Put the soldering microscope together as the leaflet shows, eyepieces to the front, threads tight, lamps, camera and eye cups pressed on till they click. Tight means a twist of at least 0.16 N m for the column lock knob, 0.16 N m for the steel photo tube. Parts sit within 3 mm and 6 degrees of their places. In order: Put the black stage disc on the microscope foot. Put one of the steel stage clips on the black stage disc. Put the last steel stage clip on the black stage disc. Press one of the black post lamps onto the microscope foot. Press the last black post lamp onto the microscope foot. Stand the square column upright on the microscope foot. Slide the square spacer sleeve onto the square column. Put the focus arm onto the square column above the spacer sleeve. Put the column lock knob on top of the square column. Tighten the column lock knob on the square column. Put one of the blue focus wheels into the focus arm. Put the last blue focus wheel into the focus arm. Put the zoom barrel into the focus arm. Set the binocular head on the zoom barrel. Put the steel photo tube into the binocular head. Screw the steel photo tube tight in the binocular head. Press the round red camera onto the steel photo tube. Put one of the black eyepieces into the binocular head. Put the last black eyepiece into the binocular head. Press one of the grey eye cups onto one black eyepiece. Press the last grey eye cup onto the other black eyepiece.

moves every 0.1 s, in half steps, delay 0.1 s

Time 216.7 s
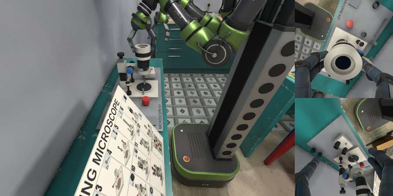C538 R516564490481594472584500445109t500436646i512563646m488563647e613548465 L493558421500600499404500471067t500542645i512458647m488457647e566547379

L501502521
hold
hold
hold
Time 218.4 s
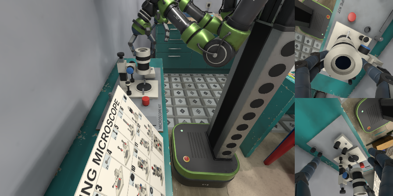C538 R516564490481594472584500445109t500436646i512563646m488563647e613548465 L493564425500600500404500473067t500542645i512458647m488457647e567547379

L502496499
hold
hold
L502506499
L502520499
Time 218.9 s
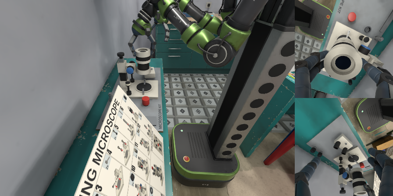C538 R516564490481594472584500445109t500436646i512563646m488563647e613548465 L493565425500600500404500473067t500542645i512458647m488457647e567548379

L502534499
L502540499
L502538499
L502534499
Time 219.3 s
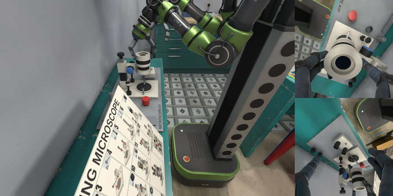C538 R516564490481594472584500445109t500436646i512563646m488563647e613548465 L493570426500600500404500473067t500542645i512458647m488457647e569548378

L502524499
L501514497
hold
hold
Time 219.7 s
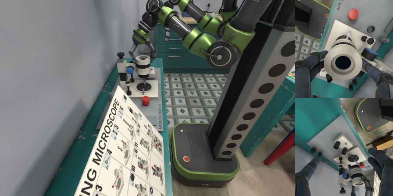C538 R516564490481594472584500445109t500436646i512563646m488563647e613548465 L493575425500600500404500473067t500542645i512458647m488457647e570548376

hold
R497504495501504497500t500496500i500503500m500503500 L504500498t500474495i500522497m500522497
R496510491500508496500 Lt500491499i500508499m500508499
R488524484502518490500i500503500 Lt500501500i500499500m500499500
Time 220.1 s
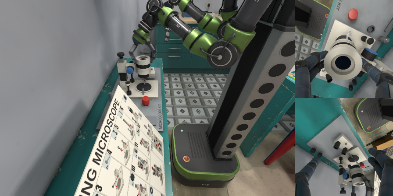C538 R515565490482594472583499444113t500434645i512564646m488564647e613548465 L493575425500600500404500473067t500542645i512458647m488457647e570548376

R482536476502528486500 Lt500502500i500498500m500498500
R475546470505536482500 L504492498t500503500i500497500m500497500
R472550465507540481500 L504482498t500503500i500496500m500496500
R471554463507544481500 L505472496504498503500t500513500i500489500m500489500
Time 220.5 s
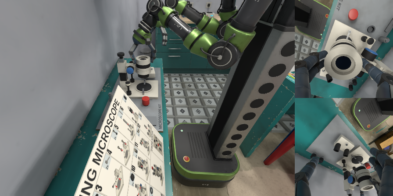C538 R512571486485596475574494432117t500432645i512566646m488566647e612548468 L493574425500600500404500473073t500545645i512455647m488454647e570548376

R470554461507546483500 L508466489507494506500t500519500i500482500m500482500
R472556460509546482500 L520470473514488511500t500516500i500486500m500486500
R473556457510546484500 L536482454520480515500t500508500
R475558457513546485500 L557500429526474517500
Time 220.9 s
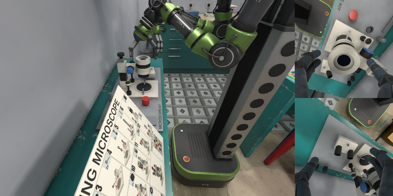C538 R508580481490598482554490416117t500432645i512566646m488566647e606549473 L494570423496600505405498469107t500563645i512439647m488438647e572549375

R477556456514546487500 L572514410528472518500i500499500
R478552458514544487500 L585522400528470518500
R481550460515542489500 L590526395528470518500
R485546468513538490500 L594526395527468516500
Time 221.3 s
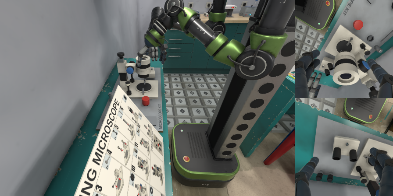C538 R504589474495599491531493405117t500432645i512566646m488566647e597550474 L505572410485597519411495454109t500564645i512437647m488437647e589550360

R488542475511532490500 L592526396527470514500
R491536482510526493500 L591526403524470513500
R495528489508522494500 L586526410523472511500
R498520492505516496500 L578522423520476508500
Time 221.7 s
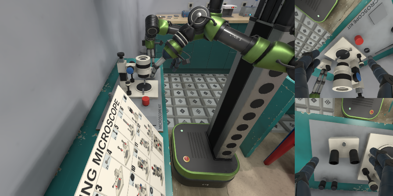C538 R502596470499600498513498401117t500432645i512566646m488566647e589550473 L518576394474592529420496440110t500564645i512437647m488437647e614543343

R498512496504510498500 L567518432517480507500
R499506498502506499500 L556514445512482507500
L546512456509486505500
L532508469506488504500
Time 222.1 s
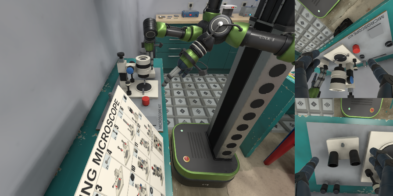C538 R501598469500600500507500400117t500432645i512566646m488566647e586550472 L528579384466588534428499431110t500564645i512437647m488437647e633532335

L522504481
L513502490
hold
hold
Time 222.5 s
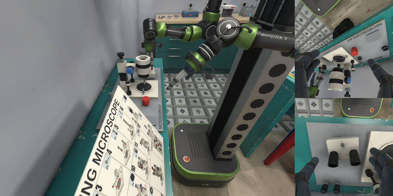C538 R501598469500600500507500400117t500432645i512566646m488566647e586550472 L532580380464587534431500428110t500564645i512437647m488437647e640527334

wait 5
R501500502 L501500502
hold
hold
hold
R501508502
R500520500
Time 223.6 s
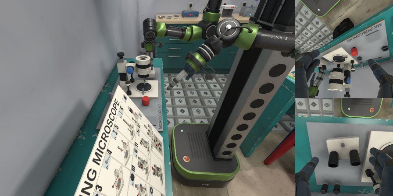C538 R501598470500600500507500400117t500432645i512566646m488566647e586550472 L532580380464587534431500428110t500564645i512437647m488437647e640527334

R500538500
R500552500
R503558501
R503556501
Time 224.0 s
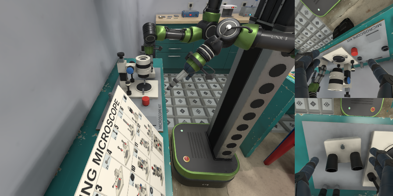C538 R501604469500600500507500400117t500432645i512566646m488566647e586550472 L532580380464587534431500428110t500564645i512437647m488437647e640527334

R503548501
R503538501
R500526500
R500518500
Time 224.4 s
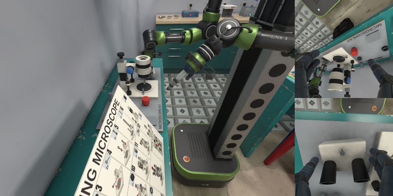C538 R501612470500600500507500400117t500432645i512566646m488566647e586550472 L532580380464587534431500428110t500564645i512437647m488437647e640527334

R500510500
hold
hold
hold
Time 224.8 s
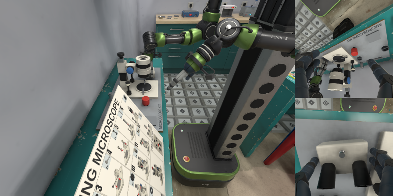C538 R501614470500600500507500400117t500432645i512566646m488566647e586550472 L532580380464587534431500428110t500564645i512437647m488437647e640527334

Rt500504500i500495500m500496500
Rt500512500i500487500m500488500
Rt500512500
Rt500511500i500489500m500489500
Rt500499500i500499500m500496500
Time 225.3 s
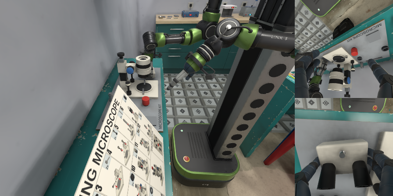C538 R501614470500600500507500400097t500442645i512555646m488556647e586550472 L532580380464587534431500428110t500564645i512437647m488437647e640527334

Rt500513501i500490501m500491501
Rt500529500i500479501m500480501
Rt500541496i500469499m500471499
R502496499
R502486499t500540495i500468498m500470498
R501474497498500501500m500469498
R500462500495506504500
R500456500494514510500
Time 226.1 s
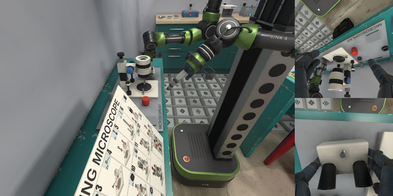C538 R501613469500600500507500400093t500444645i512555647m488555647e586550472 L532580380464587534431500428110t500564645i512437647m488437647e640527334

R503458501490524516500
R503462501486532522500
R502468499483538524500
R503472496481540525500
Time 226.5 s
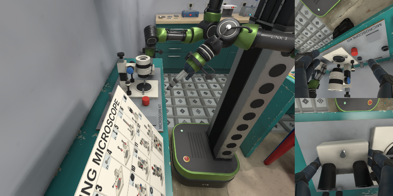C538 R501607469493600496497495400093t500444645i512555647m488555647e589550473 L532580380464587534431500428110t500564645i512437647m488437647e640527334

R501472493479540526500
R499472489479540526500
R498472486479542526500
R497470484478542524500
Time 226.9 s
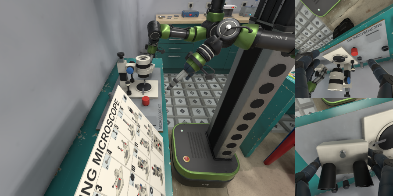C538 R501603468477597488477483404093t500444645i512555647m488555647e594550474 L532580380464587534431500428110t500564645i512437647m488437647e640527334

R494470483477542522500
R491470482477542522500
R491468482476542520500
R491468480478542519500
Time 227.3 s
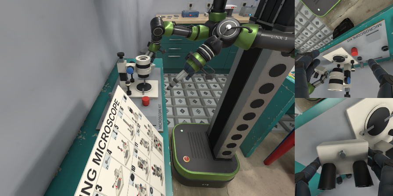C538 R499598465462591484459468415093t500444645i512555647m488555647e598550474 L532580380464587534431500428110t500564645i512437647m488437647e640527334

R489464481477542517500
R487464482477542517500
R484462481476542518500
R482462482475544517500
